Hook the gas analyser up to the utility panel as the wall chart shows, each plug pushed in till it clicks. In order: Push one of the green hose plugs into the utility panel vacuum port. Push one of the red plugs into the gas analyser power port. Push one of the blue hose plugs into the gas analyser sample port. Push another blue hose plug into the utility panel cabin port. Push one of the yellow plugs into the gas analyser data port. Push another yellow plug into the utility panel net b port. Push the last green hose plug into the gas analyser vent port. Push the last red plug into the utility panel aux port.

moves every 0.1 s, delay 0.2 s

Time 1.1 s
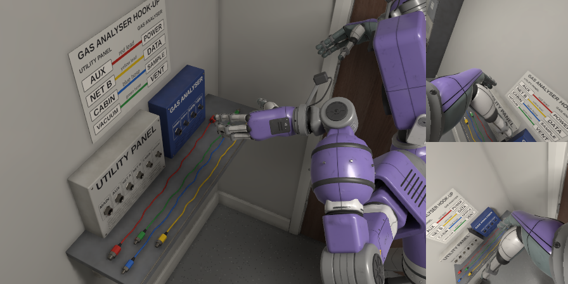C543 R577649501423552462476532592096t515488623i521606624m504606625r487607622e644659551 L512648437450537578584500554096t515512623i521394624m504394625r487393622e558670349

hold
B502502502
B508507507
B517515515
B525523523
B531529529
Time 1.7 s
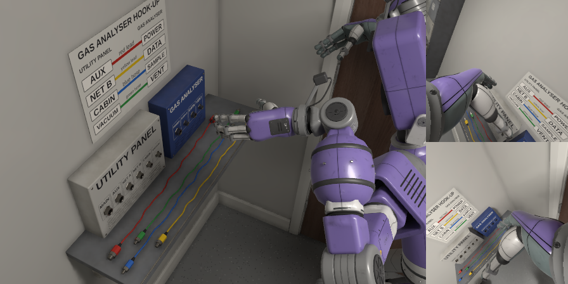C543 R575649500423551461475532591096t515488623i521606624m504606625r487607622e642659551 L511648435448537577583500555096t515512623i521394624m504394625r487393622e558670349

B536534533
B538536534
B539537536
B538535535
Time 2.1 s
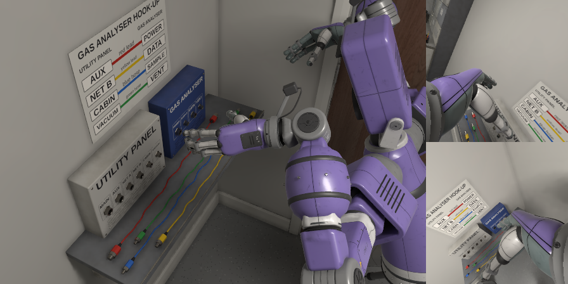C543 R555649494427552456469532589096t515488623i521606624m504606625r487607622e617659549 L495648425443537573579500561096t515512623i521394624m504394625r487393622e548670342

B534532532
B528526526
B521520520
B513512512
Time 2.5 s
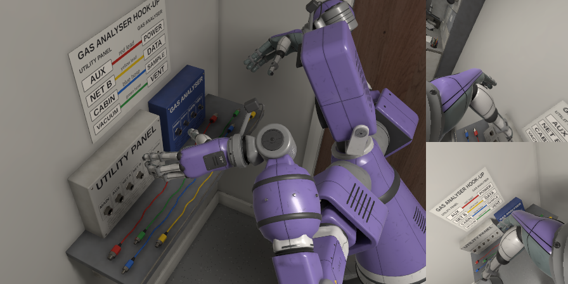C543 R527649483431552449460532586096t515488623i521606624m504606625r487607622e585659545 L475649409436537568573500569096t515512623i521394624m504394625r487393622e537670331

hold
hold
hold
hold
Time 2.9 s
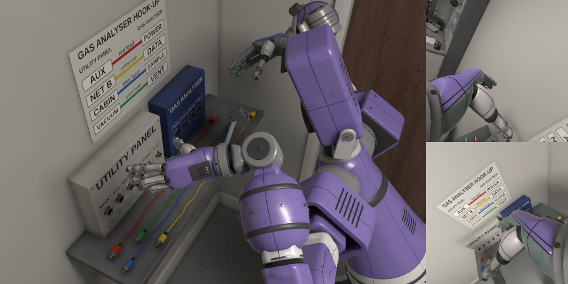C543 R517649478434552446457532584096t515488623i521606624m504606625r487607622e572659542 L468649402434537565570500571096t515512623i521394624m504394625r487393622e533670327

hold
hold
hold
hold
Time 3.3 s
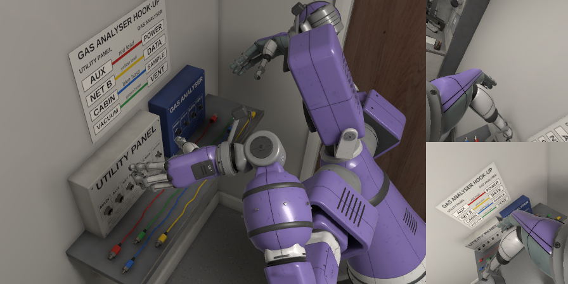C543 R518649479433552446457532584096t515488623i521606624m504606625r487607622e573659542 L469648402434537565570500571096t515512623i521394624m504394625r487393622e533670327

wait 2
R500499500 L500499500
R501493499e497495498 L501493499e502494499
R502483499500500501500e496488497 L502483499500500501500e503484499
R502475499e497481496 L502475499e506475498
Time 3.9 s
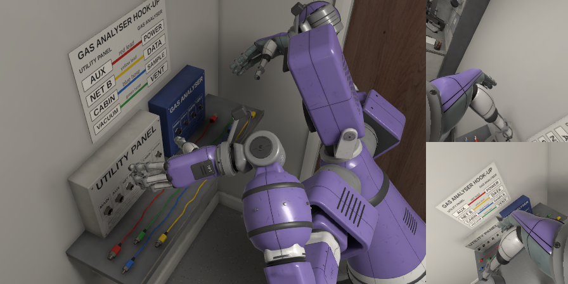C543 R518649479433552446457532584096t515488623i521606624m504606625r487607622e573659542 L469648402434537565570500571096t515512623i521394624m504394625r487393622e533670327

R501475500e500480497 L501475500e506472499
R500480500e501482498 L500479500e505474498
R498487501e501487500 L498487501e503480498
R497497501500500499500e499496501 L497497501500500499500e500490499
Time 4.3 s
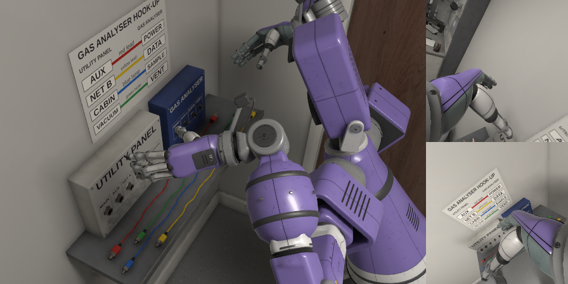C543 R519640478433551446457532584096t515488623i521606624m504606625r487607622e572653541 L469639402433537565570501571096t515512623i521394624m504394625r487393622e535661327

hold
hold
L501499500
R501499500
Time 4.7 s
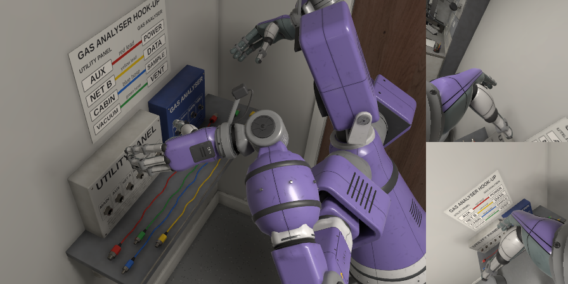C543 R518638479434552446457533584096t515488623i521606624m504606625r487607622e571650541 L469637402434538565570500571096t515512623i521394624m504394625r487393622e535656326

hold
Li499500500m500510500r500504501
Li497500500m500534493r500524499
Li495500500m501555471r501557481
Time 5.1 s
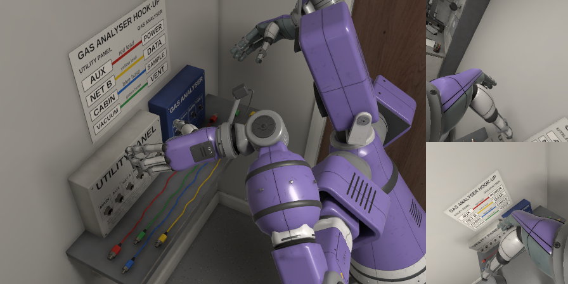C543 R518637479433552446457532584096t515488623i521606624m504606625r487607622e571650541 L469637402434537565570500571096t515512623i521394624m504394625r487393622e536656326

Li495500500m502548457r502559455
Lm502526462r503537450
Lm501507480
Lm500502493r501501489
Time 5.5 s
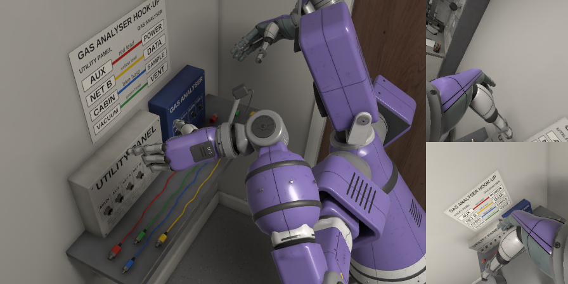C543 R518637479433552446457532584096t515488623i521606624m504606625r487607622e571650541 L469637402434537565570500571075t515512623i516395624m505449598r488450602e536655326

Lm500500495r500500495
Lr500499496
Ri499500500m500496500
Ri497500500m500476497r500484501
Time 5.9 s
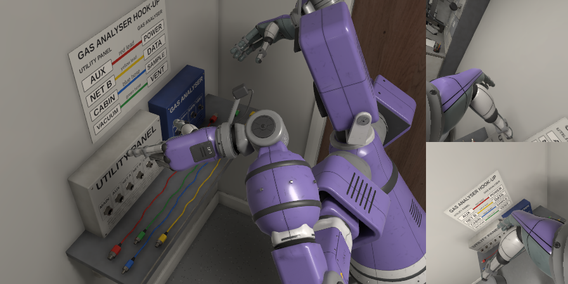C543 R518637479433552446457532584096t515488623i521606624m504606625r487607622e572650541 L469637402434537565570500571072t515512623i515395624m506457577r490461569e536655326

Ri496500500m501450480r500456492
Ri495500500m502446456r502438465
Rm502467457r503453448
Rm501488475r502480458
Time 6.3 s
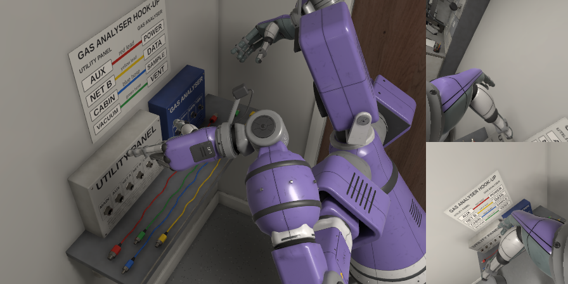C543 R518637479433552446457532584095t515488623i519606624m504589624r487596623e572650541 L469637402434537565570500571072t515512623i515395624m506456574r490460566e536655326

hold
Rm500499495r500501492
hold
R498503502497501499500t500505502i500490502 L497501499498499501500t500495502i500510502
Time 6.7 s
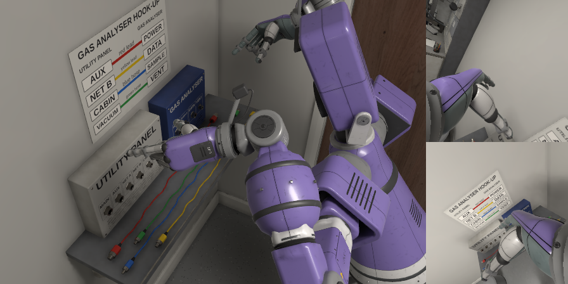C543 R518637479433552446457532584072t515488623i515605624m506544579r490540570e572650541 L469637402434537565570500571072t515512623i515395624m506456574r490460566e536655326

R495508507492502498500t500510502i500484502e510508510 L491505496495498502500t500490502i500516502
R491515514485503497500t500512501i500484501e518514516 L484509494492496504500t500489501i500516501
R488522521478505495500t500512500i500489500e525522522 L477513492489494506500t500488500i500511500
R485529525472507494500t500508500i500489500e524533524 L472516490485492508500t500490500i500511500
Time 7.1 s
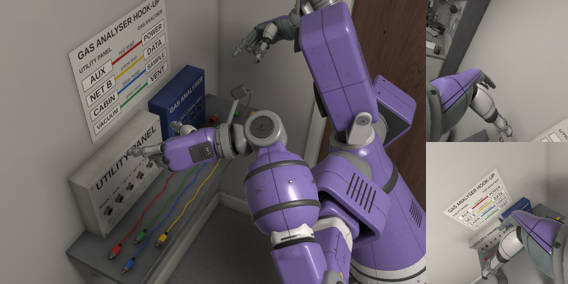C543 R517639479433550444458537583063t515492624i515596626m506544575r490540566e573651542 L467637402432538563569503572062t515507624i515404626m506456574r490460566e535656326

R483537530467510492500i500488500 L469521487480492509500t500489500i500512500
R485541531465511491500t500503498i500489500 L470524487477493510500t500489500i500511500
R487544532464513490500t500508500i500490500e524551517 L472527488475494509500t500490500i500511500
R490546530464514490500t500511500i500494500 L475528490475495509500t500490500i500506500e494506501
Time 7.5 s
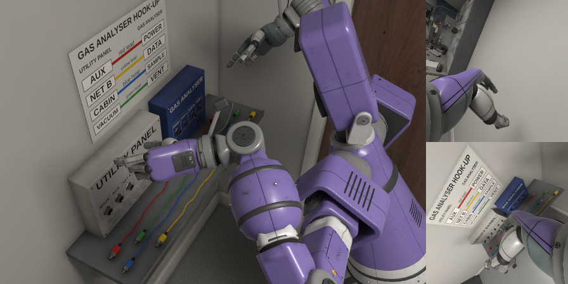C543 R512649489431533436470568567043t515504625i515580626m506544575r490540566e582663551 L456644397423542548561525575040t515493625i515420626m506456574r490460566e532657327

R493546528466514489500t500511500i500496500 L480528492475497508500t500491500i500504500e497504500
R497545525467515489500t500510500 L485528494475499507500t500499499i500505499e500501499
R499545523467515489500 L488528494475499506500t501486497i502518495m500500498r500500498
R500545521467516489500t500509498i501488497m500500499r500500499 L490531495474500505500t500496500i499500500m500500501r499500500
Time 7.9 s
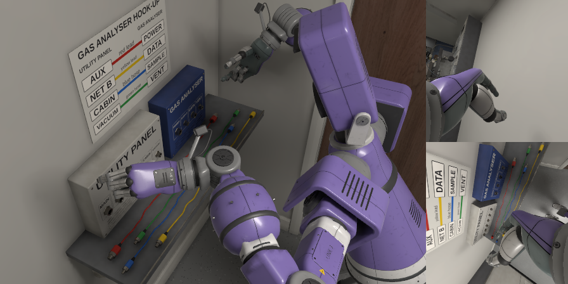C543 R507667501422511439491596528028t515515625i515571626m506544574r490540566e593683557 L445655392415546527551557564023t515481625i515430626m506456574r490460566e529660327

R502542519468516490500t500501500i500499500m500499500r500500501 L492535498473501504500t500492499i500504499m500500499r500500499
R503539516469516490500t500502500i500499500m500500501r500500501 L494539500470502504500t499503501i499490502m500500501r500500501e497493504
R504537515468516491500i499506501m500500501 L497544502468503504500e492495506
R504533513467516492500 L500545503468502504500e487500506
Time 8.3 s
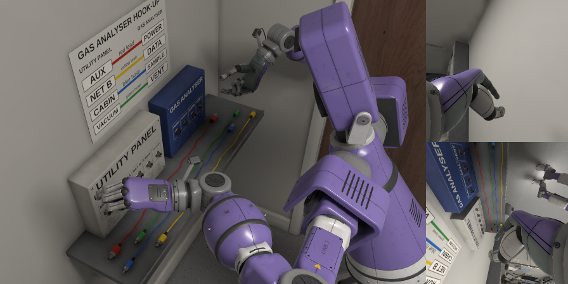C543 R506684510410498456507598482015t516524624i516564624m506543574r490540566e609692557 L441668390412546510546580538012t516473624i515436624m506456574r490460565e529659327

R504528512467516494500 L502546502469500504500e482507506
R502523511466516496500 L503547499469498503500e481518505
R500516513464517499500 L504545496471494502500e481529502
R498509516465517502500 L504538495475492501500
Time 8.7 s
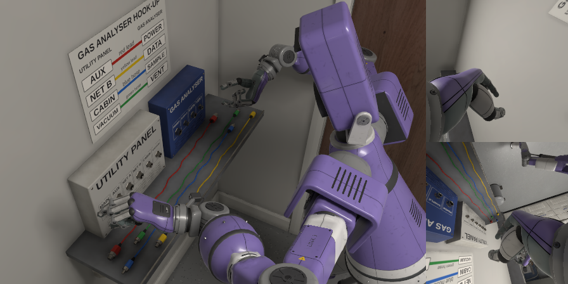C543 R507698517402494479508578438018t516523624i515569625m506543575r490540567e622694556 L441686390409541492542591498017t515475624i515431625m506456574r490460566e524659330

R497503520468518504500 L502530496482491499500
R497499524471518506500 L501523497486491499500
R498497528474518508500 L500517498490492498500
R499496531477518509500 L500512500493494498500
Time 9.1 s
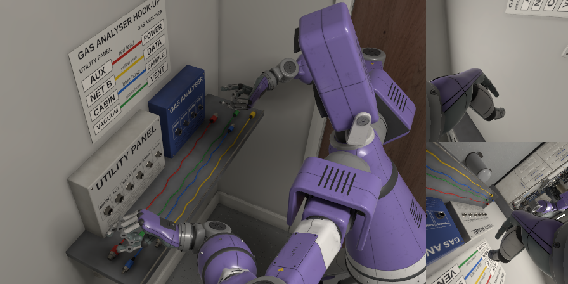C543 R507702524401490508489539409018t516524624i515569625m506543575r490540567e630694554 L442701387411533470542586470017t515476624i515431625m506456574r490460566e518673330

R500495536478520510500 L499509503495495498500
R503493544477524512500 L499509506495496499500e508554503
R506493551476528514500 L499507514496498499500e505556510
R511496556476531515500e492571463 L498504527496502499500e500556519
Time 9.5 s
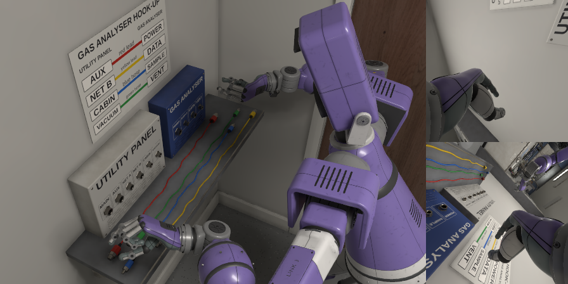C543 R506701536407487533466508406018t516524624i515569625m506543575r490540567e633706550 L442707386415532458547581465017t515476624i515431625m506456574r490460566e519692329

R515502557477532514500 L498502538496504498500e493551527
R519507556478533512500 L498502542496504497500e488542532
R522513553479533509500 L497507538495501494500
R524521548478534506500 L496518528491495488500
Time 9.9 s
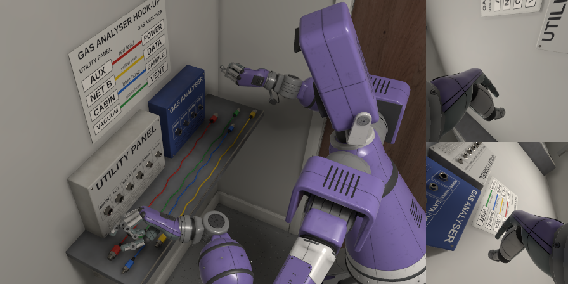C543 R511699559430489571434470431018t516524624i515569625m506543575r490540567e631732537 L442709394416531456549578461017t515476624i515431625m506456574r490460566e520715336

R523529539477534502500 L496527519489491481500
R519537527475532497500 L498530517489490475500
R513542513473529492500 L500530521490493471500
R505545496470524488500 L504529528491498467500
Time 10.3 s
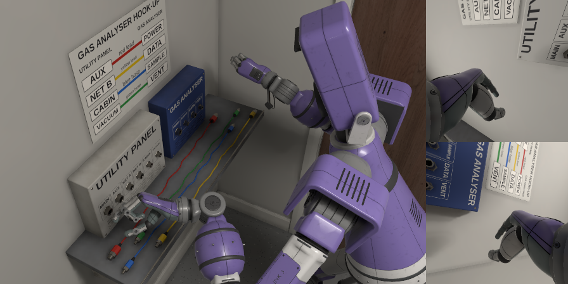C543 R523709583476514596416448486018t516524624i515569625m506543575r490540567e618749522 L441716408424539447563563455017t515476624i515431625m506456574r490460566e513729352

R496541481470517484500 L508525533494504468500e481504541
R486530467472508483500 L511518533497508472500
R481520460476502483500 L511514531499510476500
R480510460481497485500 L509510526500509481500
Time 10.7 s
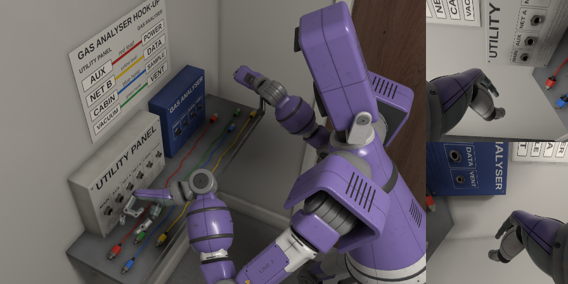C543 R528729583513552584412467534018t516524624i515569625m506543575r490540567e600754515 L443728419447559439584525452017t515476624i515431625m506456574r490460566e506734370

R483505467486495488500 L507509518500507486500
R488503477489495493500 L504509506501504492500
R493503487492496497500 L500509497501501496500
R496502493 L499507495
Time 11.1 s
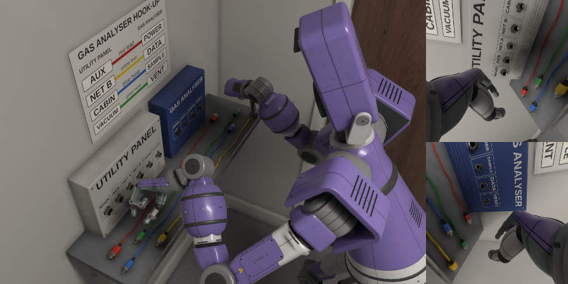C543 R522735569524568569408494538018t516524624i515570625m506543575r490540567e584751513 L447733429458570443582502443017t515476624i515431625m506456574r490460566e502734380

R498501498 L499503497
L500501499
hold
hold
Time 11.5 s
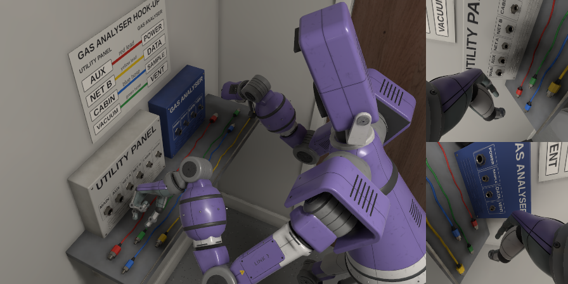C543 R519736563524573564406501534018t516524624i515570625m506543575r490540567e580750513 L447737429461573444581498441017t515476624i515431625m506456574r490460566e503735378

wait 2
R495508503500495499500t500496500i500504500 L499502502t500497500i500503500
R489516507500489497500t500494500i500507500 L499504503t501492499i501507499m500500499
R484524510500481496500 L498506505t500498500i500501500m499500500
R481527512500475495500 L497507506t500494499i500506499m500500499
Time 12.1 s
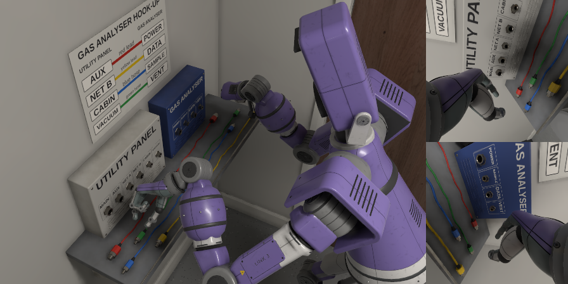C543 R518737564523573564405502532019t515523624i515570625m506543575r490540567e581751513 L447737429461573444581498441016t515475624i515431625m506456574r490460566e503735378

R479531513500471495500 L497508507t499502501i499499501m500500501
R479531513500471495500 L497508507
R479533513499475496500 L496510508
R480536513499479497500 L495512509i500499500
